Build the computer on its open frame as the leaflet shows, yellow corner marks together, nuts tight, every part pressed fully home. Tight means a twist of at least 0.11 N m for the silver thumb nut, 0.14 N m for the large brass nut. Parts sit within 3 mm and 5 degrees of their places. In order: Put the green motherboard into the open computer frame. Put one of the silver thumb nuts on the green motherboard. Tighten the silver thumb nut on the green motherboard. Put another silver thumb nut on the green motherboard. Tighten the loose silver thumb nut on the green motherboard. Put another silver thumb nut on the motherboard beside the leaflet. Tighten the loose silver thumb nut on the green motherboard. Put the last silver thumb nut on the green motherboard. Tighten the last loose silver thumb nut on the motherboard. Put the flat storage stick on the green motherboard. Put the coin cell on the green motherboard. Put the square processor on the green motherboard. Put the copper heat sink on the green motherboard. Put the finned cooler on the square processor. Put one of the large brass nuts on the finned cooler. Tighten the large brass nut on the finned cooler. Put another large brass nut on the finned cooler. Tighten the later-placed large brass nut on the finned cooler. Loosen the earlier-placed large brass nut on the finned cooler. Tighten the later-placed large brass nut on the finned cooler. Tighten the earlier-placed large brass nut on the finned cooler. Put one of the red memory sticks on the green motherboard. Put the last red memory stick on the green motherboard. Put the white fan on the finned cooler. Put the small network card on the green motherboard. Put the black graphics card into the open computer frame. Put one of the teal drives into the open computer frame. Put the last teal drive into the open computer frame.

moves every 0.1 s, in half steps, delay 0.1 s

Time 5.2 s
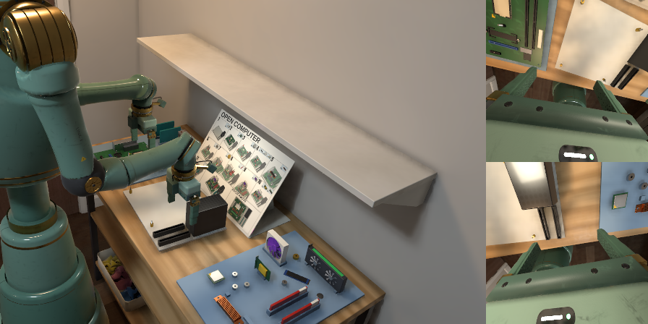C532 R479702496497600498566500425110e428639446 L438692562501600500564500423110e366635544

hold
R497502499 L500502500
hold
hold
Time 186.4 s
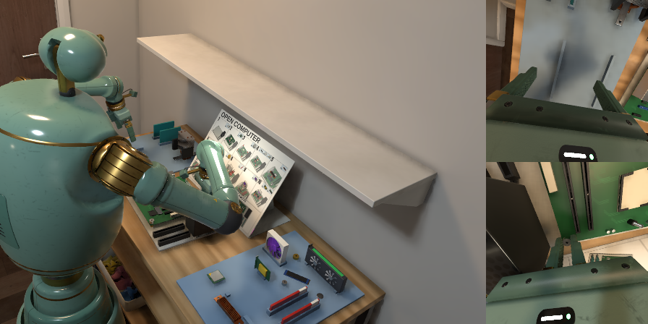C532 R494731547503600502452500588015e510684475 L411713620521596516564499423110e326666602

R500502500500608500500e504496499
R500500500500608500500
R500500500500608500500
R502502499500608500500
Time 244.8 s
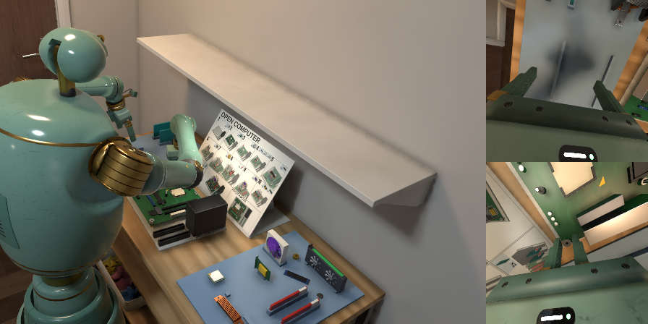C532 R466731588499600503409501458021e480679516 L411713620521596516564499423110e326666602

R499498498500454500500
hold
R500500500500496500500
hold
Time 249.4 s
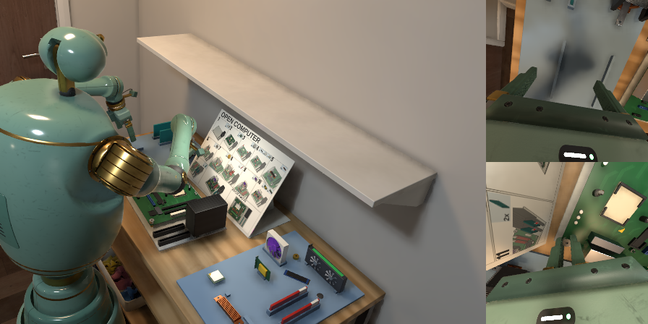C532 R467731587496600501467500405014e467686516 L411713620521596516564499423110e326666602

hold
hold
R499500498500496500500
R499500498500476500500
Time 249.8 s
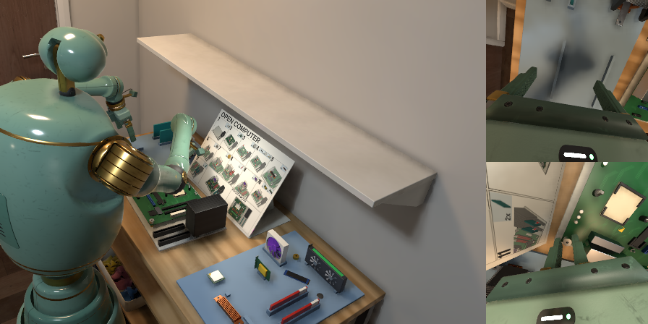C532 R467731587496600501468500405020e467686516 L411713620521596516564499423110e326666602

R500500500500452500500
R500498500502424499500
R501498497500404500500
R500498500500394500500
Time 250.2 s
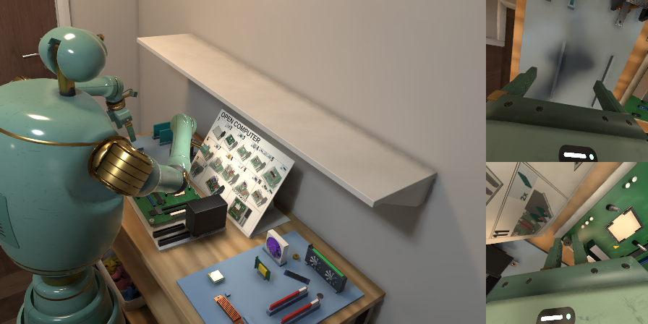C532 R467731587497600500512500401020e469685516 L411713620521596516564499423110e326666602

R501498502500392500500
R500500500500392500500e520490501
R499500498500394500500
R500498500500394500500
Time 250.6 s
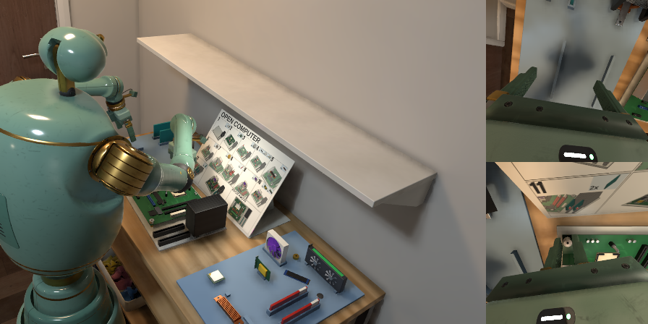C532 R468731587498600497581500441020e472684516 L411713620521597516564499423110e326666602

R500498500498392501500
R499500498498392501500
R499500498500394500500
R499498498500392500500
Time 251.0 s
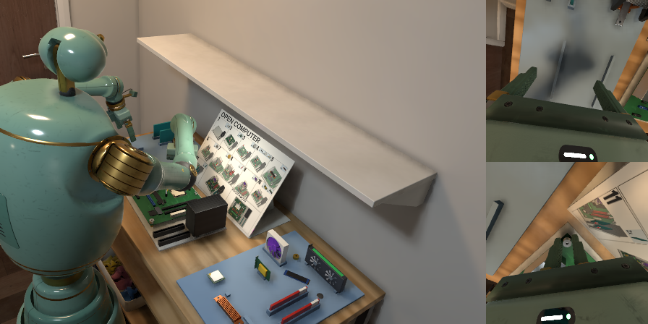C532 R469731588501600496598500519020e475682516 L411713621521596516564499423110e326666602

R500498500500392500500
R500498500500392500500
R499498498500392500500
R499498498500394500500
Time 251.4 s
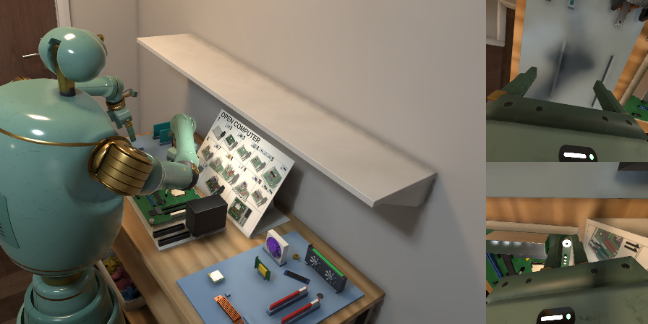C532 R468731589503600498553500585020e476681516 L411713621521596516564499423110e326666602

R500500500498392501500
R500500500498392501500
R499498498500392500500
R501498497501392502500
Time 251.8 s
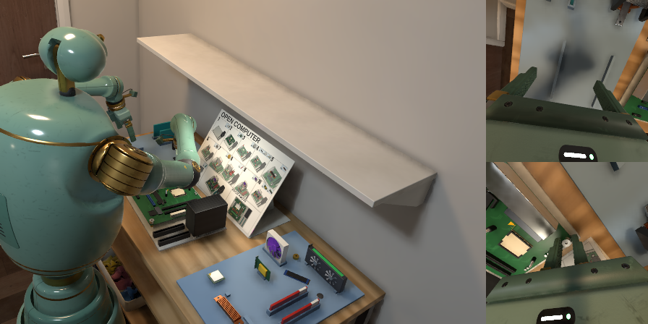C532 R467731589504600500474501596020e477680517 L411713621521597516564499423110e326666602

R501498497501394502500
R500498500500392500500
R500498500500392500500
R499500498500392500500
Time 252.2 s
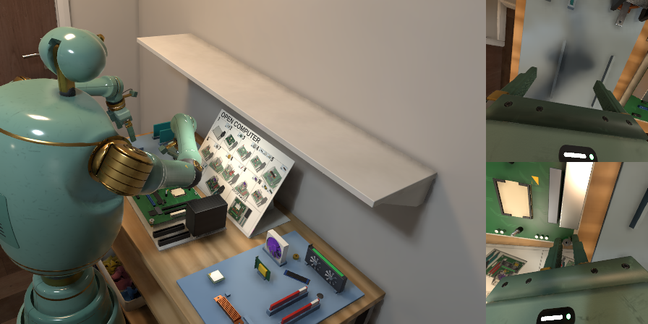C532 R467731589502600502411501546020e479679517 L411713620521597516564499423110e326666602

R499500498500392500500
R499498498501394502500
R500498500501398502500
R500500500500416500500
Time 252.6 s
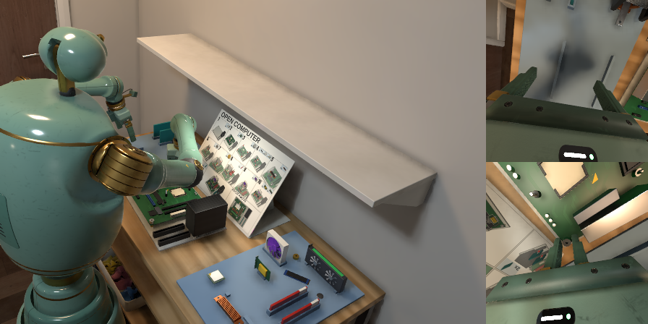C532 R466731588499600503406500467020e479679517 L411713620521596516564499423110e326666602

R500500500500438500500
R500498500500466500500
hold
hold
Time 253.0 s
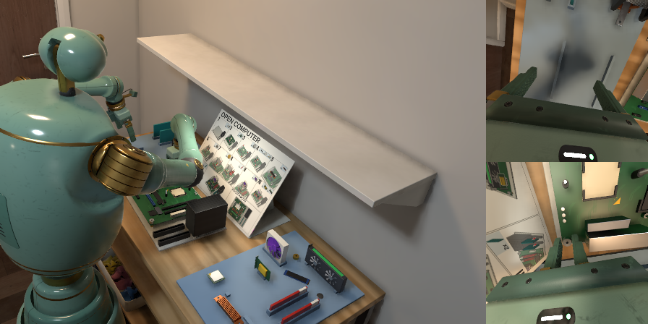C532 R467731587498600502425500434020e480678517 L411713620521597516564499423110e326666602

R499500498500502500480
hold
hold
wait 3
R499500498500504500500
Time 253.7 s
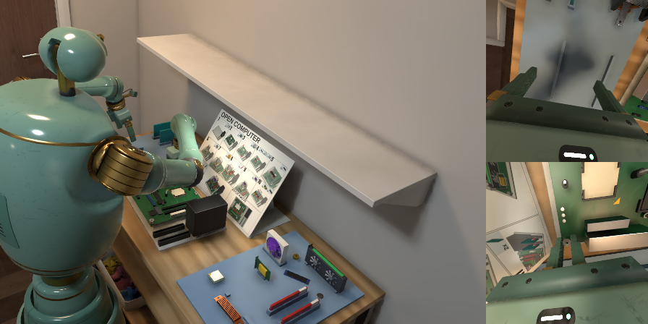C532 R466731587498600502425500434015e480678517 L411713620521597516564499423110e326666602

R499500498500522500500
R499500498500546500500
R500500500500574500500
R500500500500596500500
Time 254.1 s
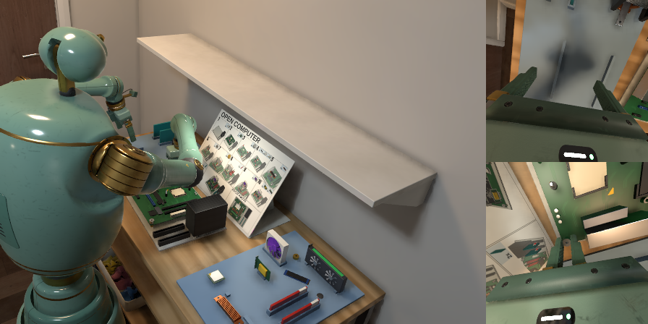C532 R466731588499600503411500455015e480678517 L411713620521597516564499423110e326666602

R500500500500606500500
R499500498500608500500
R497500499502608499500
R497498499499608498500
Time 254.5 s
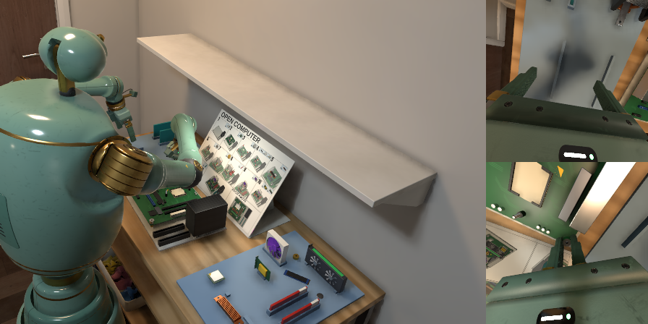C532 R467731589501600503406500533015e479679517 L411713621521597516564499423110e326666602

R497498499500608500500
R497498499500608500500
R497498499500608500500
R497498499500608500500
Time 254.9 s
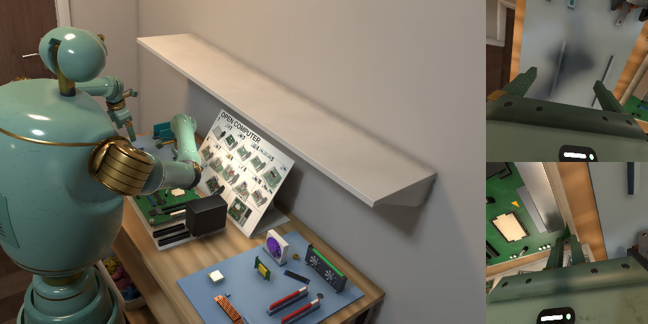C532 R467731589504600501461501592015e478680516 L411713621521597516564499423110e326666602

R498498501500606500500
R498498501500608500500
R498498501500608500500
R498498501500608500500
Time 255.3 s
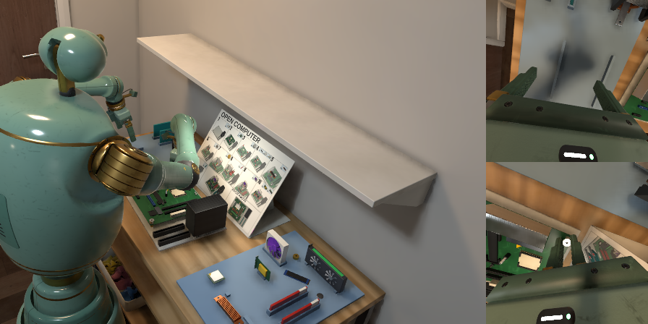C532 R468731589503600498540501591015e477681516 L411713620521596516564499423110e326666602

R498498501500608500500
R498498501502608499500
R498498501502606499500e498502501
R498498501500606500500
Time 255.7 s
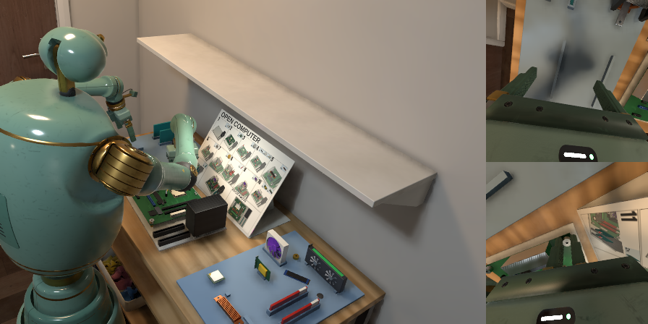C532 R469731588501600496595500533015e475682516 L411713620521597516564499423110e326666602

R499498503500608500500
R499498503502608499500
R499498503502608499500
R499498503502608499500
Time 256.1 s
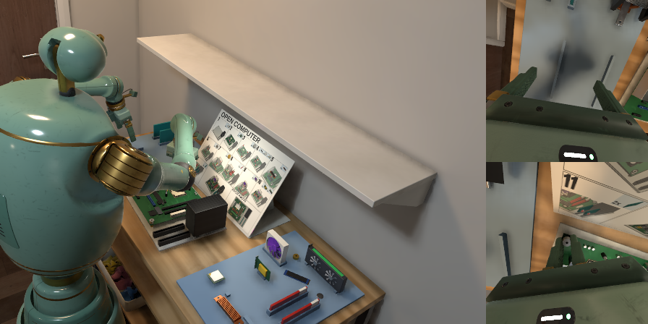C532 R468731587498600496588500453015e474683516 L411713620521596516564499423110e326666602

R498498501502608499500
R498498501502608499500
R498498501502606499500
R498498501502604499500
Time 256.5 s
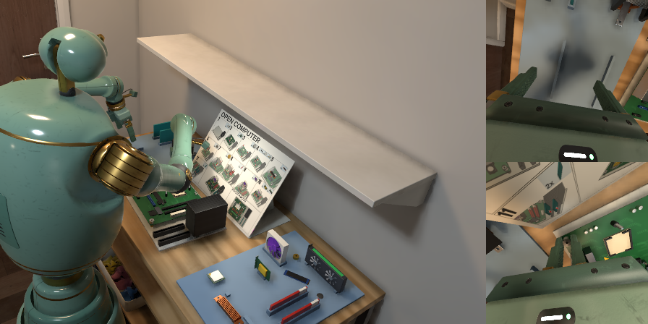C532 R467731587497600499525499403015e471684516 L411713620521597516564499423110e326666602

R498498501502584499500e494506500
R498498501500560500500
R498498501500532500500
R498498501502510499500
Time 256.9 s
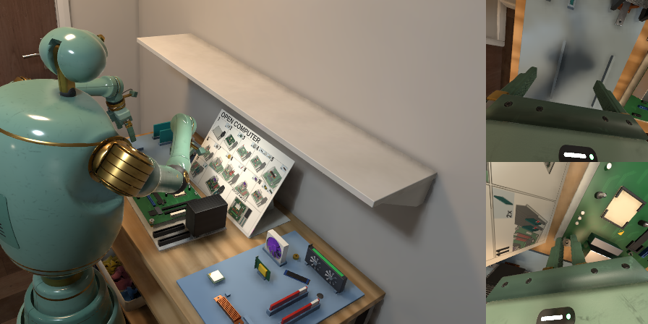C532 R467731587497600500470499405015e469686516 L411713620521597516564499423110e326666602

hold
R498498501501500502500
hold
hold
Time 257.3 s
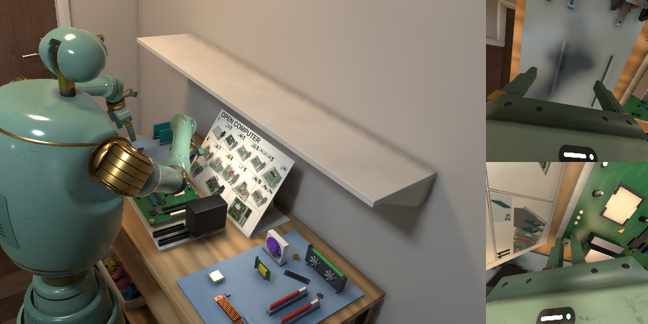C532 R467731587497600501468500405015e468686516 L411713620521596516564499423110e326666602

R498498501500500500515
R500498500500500500506
R500498500
hold
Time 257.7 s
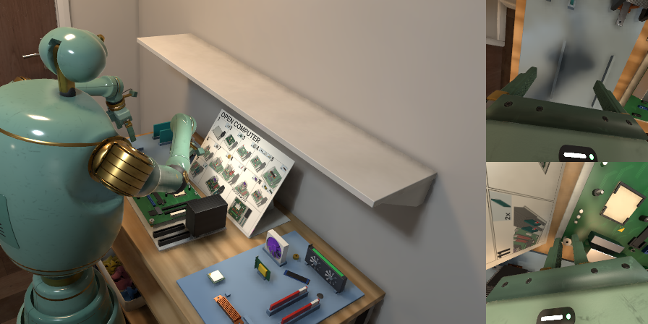C532 R467731587497600501467500405021e468686516 L411713621521596516564499423110e326666602

R499498498500496500500
R499498498500476500500
R499500498500452500500
R500500500500424500500
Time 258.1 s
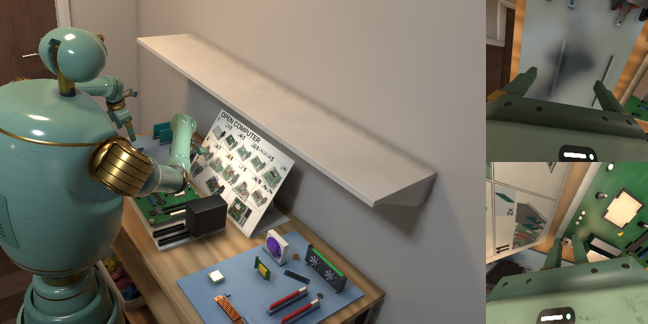C532 R467731587497600500480500402021e469686516 L411713620521596516564499423110e326666602

R500498500500404500500
R500498500500396500500
R502498499501392502500
R499500498501392502500
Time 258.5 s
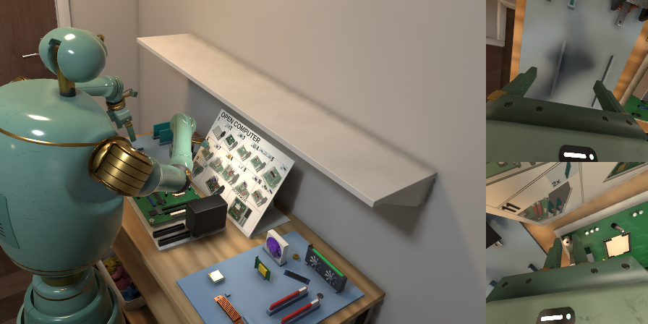C532 R468731587497600498550500414021e471685516 L411713620521596516564499423110e326666602

R499498498500394500500
R500498500500392500500
R500500500500392500500
R499500498498392501500
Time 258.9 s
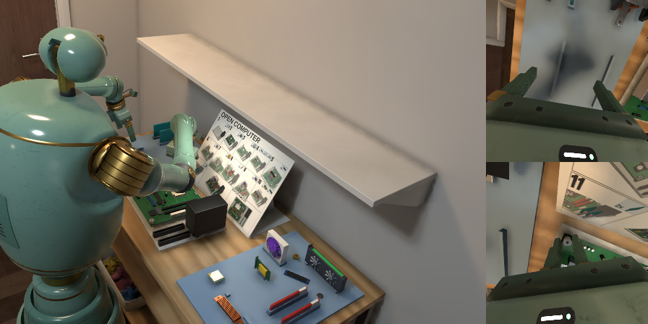C532 R468731587499600497598500478021e474683516 L411713620521596516564499423110e326666602

R499498498500392500500
R500498500500392500500
R500500500500392500500
R499500498500392500500
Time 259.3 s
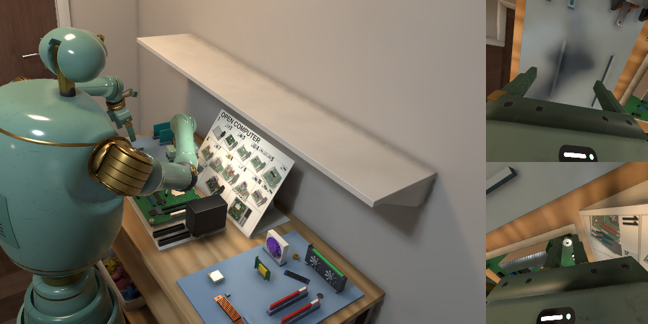C532 R468731588502600497582500557021e476682516 L411713620521596516564499423110e326666602

R499498498500392500500
R500498500500392500500
R500498500500394500500
R501498497500394500500
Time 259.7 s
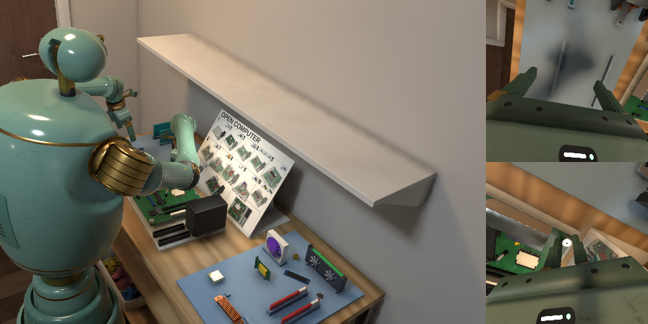C532 R468731589504600499514501599021e477681516 L411713620521596516564499423110e326666602

R501500497500392500500
R500500500500392500500
R500498500500392500500
R499498498500392500500
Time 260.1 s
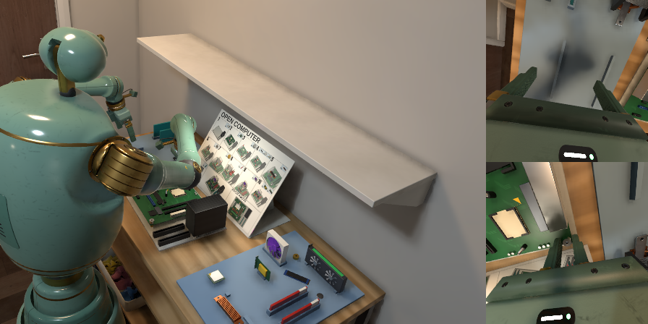C532 R467731589503600502437501578021e478680516 L411713620521597516564499423110e326666602

R501498497500392500500
R502498499500394500500
R500500500501394502500
R499500498501392502500
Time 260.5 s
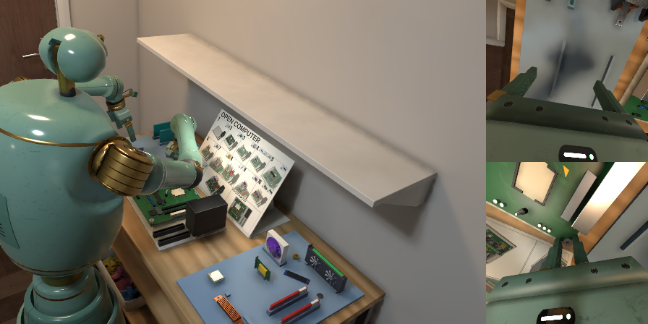C532 R467731588501600503400501507021e479679516 L411713620521596516564499423110e326666602

R499498498500396500500
R500498500500416500500
R500500500500440500500
R500500500500466500500
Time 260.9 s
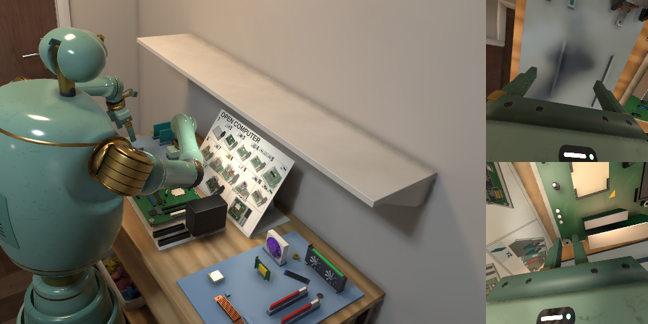C532 R467731587498600503419500441021e480679516 L411713620521596516564499423110e326666602

hold
hold
R499498498500502500479
hold
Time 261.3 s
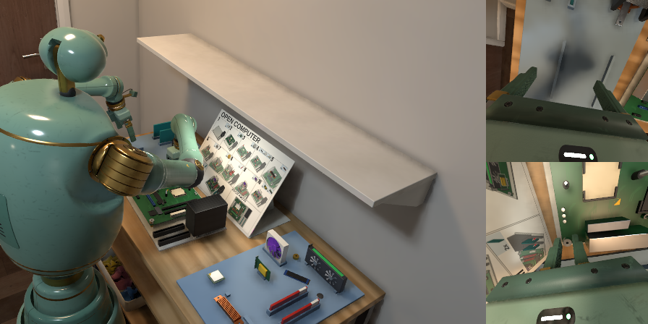C532 R467731587498600503425500434020e480679516 L411713620521597516564499423110e326666602

hold
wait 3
R500500500500504500500
R500498500500522500500
R500498500500546500500
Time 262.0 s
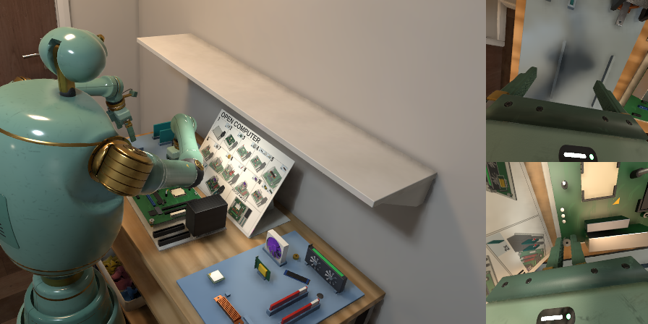C532 R467731587498600503422500437015e480679516 L411713620521596516564499423110e326666602

R500498500500574500500
R500498500500598500500
R500498500500606500500
R500498500500608500500
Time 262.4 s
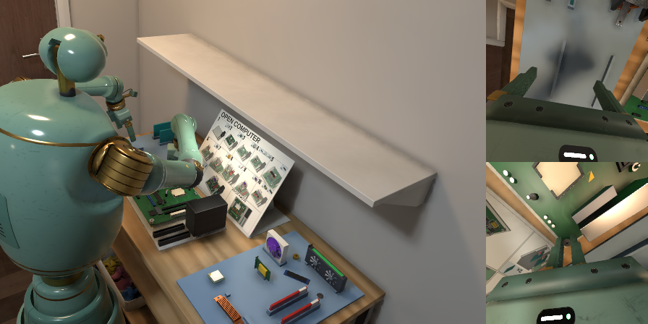C532 R466731588500600503400500493015e480679516 L411713620521596516564499423110e326666602

R500498500499608498500
R500498500499608498500
R500498500501608497500
R500498500502610499500
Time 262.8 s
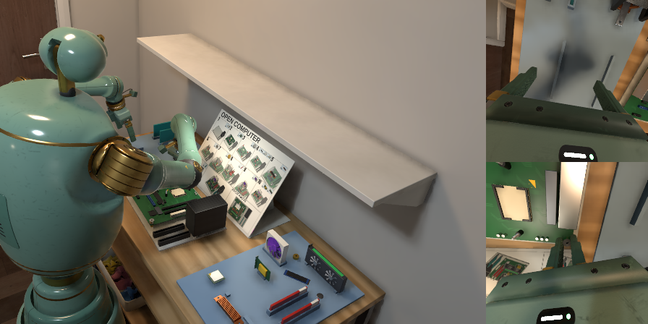C532 R467731589503600502427501568015e479680517 L411713620521596516564499423110e326666602

R500498500500608500500
R500498500500608500500
R500498500500608500500
R500498500500608500500
